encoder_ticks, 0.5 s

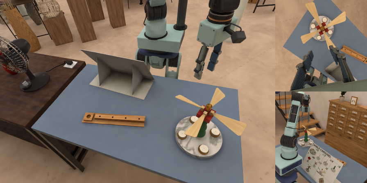R joints -29 25 9 81 -4 74 -17, 464 309 374, 1 0 -100, 82 -57 0, 60. Torso joints 430. Base. Camera 971 266 771, -62 -29 -73, -34 94 -9
1713,2338,2146,2964,2003,2889,1853,60,430,0,0,2048

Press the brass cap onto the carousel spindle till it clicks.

done
